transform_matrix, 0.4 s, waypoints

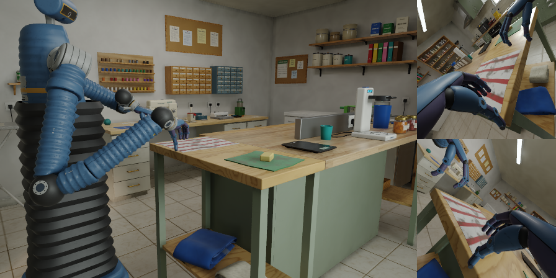R 397 -450 959, 41 27 -87, 73 48 49, 65, tips 15 2 143, 23 82 142, 6 82 142, -10 83 138. L 396 -178 975, 17 -13 -98, -77 60 -21, 66, tips 15 -1 143, 23 -82 142, 6 -82 142, -10 -83 137. Camera -319 -1562 1210, 62 77 -17, 78 -62 0
right matrix: -0.550 0.727 0.411 0.397 0.835 0.479 0.270 -0.450 -0.001 0.491 -0.871 0.959; gripper: 0.065; thumb: 0.015 0.002 0.143; index: 0.023 0.082 0.142; middle: 0.006 0.082 0.142; ring: -0.010 0.083 0.138
left matrix: -0.617 -0.769 0.168 0.396 -0.787 0.602 -0.133 -0.178 0.001 -0.214 -0.977 0.975; gripper: 0.066; thumb: 0.015 -0.001 0.143; index: 0.023 -0.082 0.142; middle: 0.006 -0.082 0.142; ring: -0.010 -0.083 0.137

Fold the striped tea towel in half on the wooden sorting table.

right matrix: -0.422 0.790 0.444 0.407 0.906 0.367 0.209 -0.446 0.002 0.491 -0.871 0.934; gripper: 0.074; thumb: 0.015 -0.003 0.142; index: 0.023 0.086 0.142; middle: 0.006 0.086 0.142; ring: -0.010 0.087 0.138
left matrix: -0.477 -0.815 0.329 0.407 -0.879 0.446 -0.168 -0.184 -0.010 -0.370 -0.929 0.942; gripper: 0.074; thumb: 0.015 0.003 0.142; index: 0.023 -0.086 0.142; middle: 0.006 -0.086 0.142; ring: -0.010 -0.087 0.137
